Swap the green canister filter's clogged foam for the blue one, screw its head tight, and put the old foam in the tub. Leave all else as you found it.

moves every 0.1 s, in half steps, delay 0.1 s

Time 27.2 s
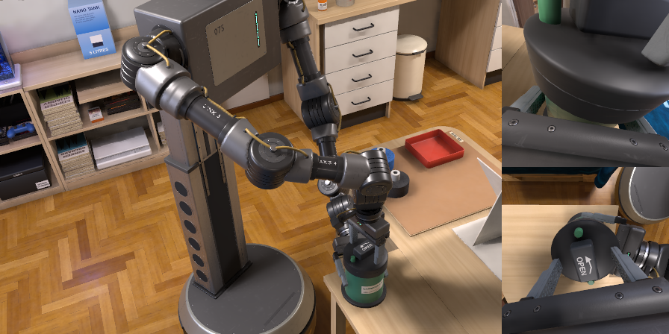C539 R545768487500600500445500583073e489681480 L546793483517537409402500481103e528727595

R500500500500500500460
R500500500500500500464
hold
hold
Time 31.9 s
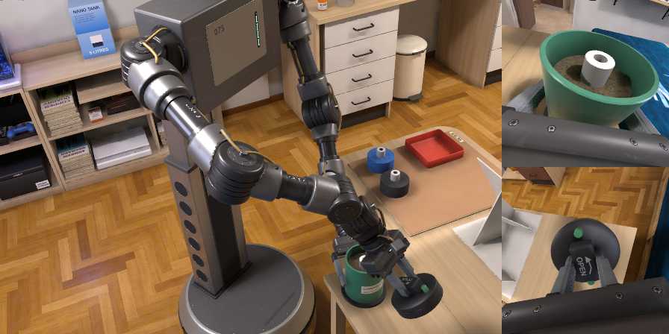C539 R563754445553579469435514426031e471669457 L546793483517537409402500481110e528727595

L498488510504500501500
L495474523508500501500
L494456529515498504500
L493444531521496505500e533506562
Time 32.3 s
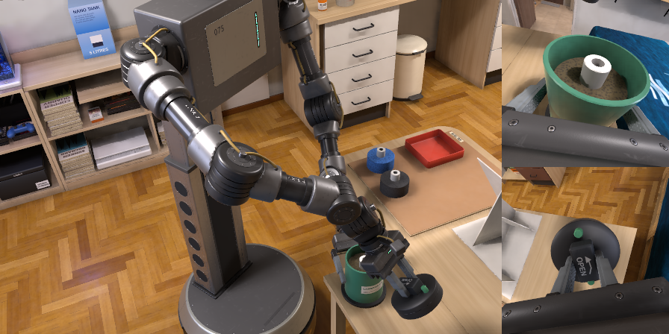C539 R563754444553579469435514425031e471669457 L546791486517540410402500481110e531728601

L495438523525496506500e528500540
L496442513529494508500
L496446503529492508500
L498448498529490508500
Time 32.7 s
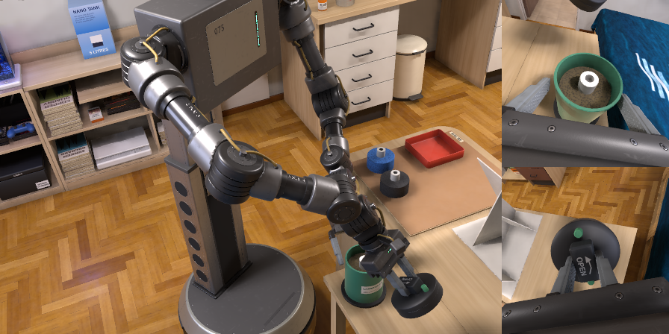C539 R563754445553579468435514425031e471669457 L545778491518557420403499477110e538728610

L499454496527490506500
L499460496523492507500
L500470498517494506500
L500480500512496502500
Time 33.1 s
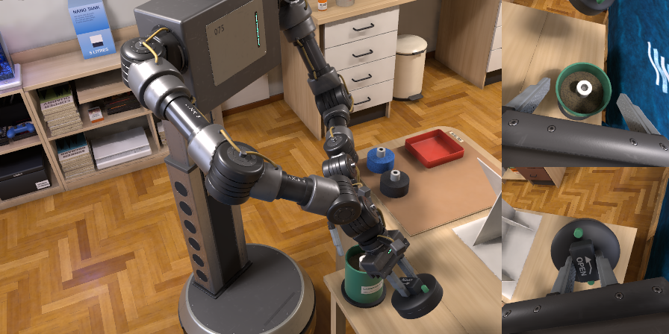C539 R563754445553579469435514425031e471669457 L544768491520572434404500471110e539726604

L500490500506498501500
hold
hold
hold
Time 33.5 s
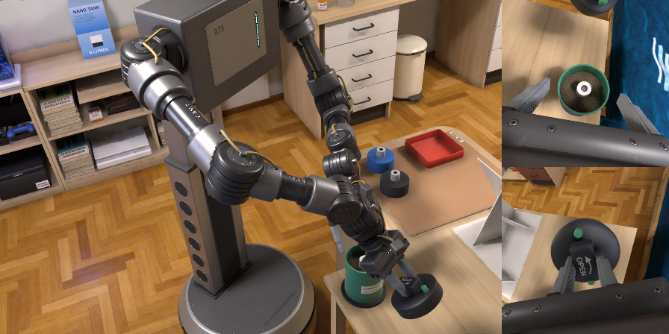C539 R563754445553579469435514425031e471669457 L545766491520576439405500469110e539725602

hold
hold
R500496502
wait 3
L500500500500500500460
L500502498500500500460
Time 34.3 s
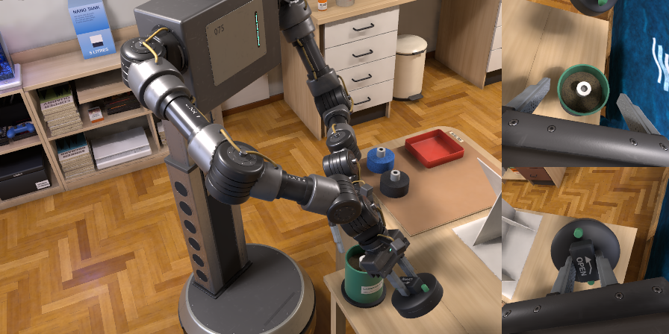C539 R563754445553579469435514425031e471669457 L545766491520576438405500469110e539725602

L500502498500500500460
L500506498500500500460
L501516496500500500460
L503528491500500500470
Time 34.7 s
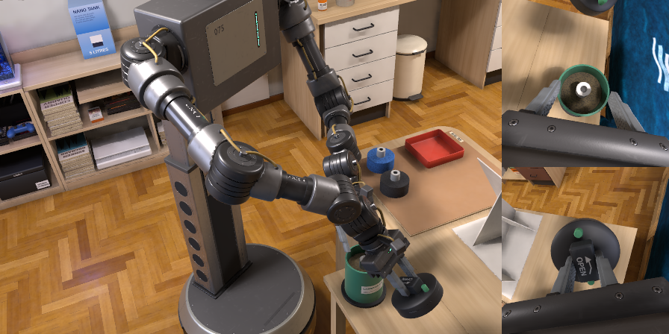C539 R563754445553579469435514425031e471669457 L545767490520576439405500469072e538725601

L502532490
L502532490
L502532490
L503532491e490500485
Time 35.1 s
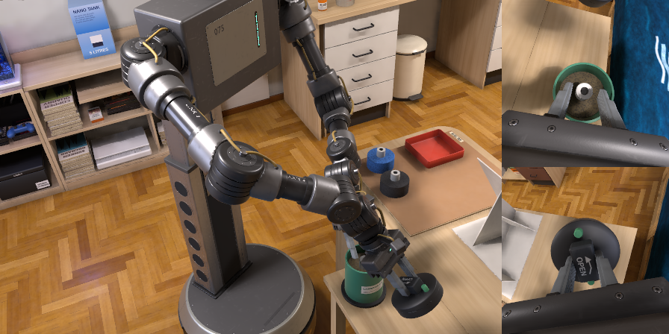C539 R563754445553579469435514425031e471669457 L545773488520576439405500469042e538724599

L503528491
L501522494
L502512498
hold
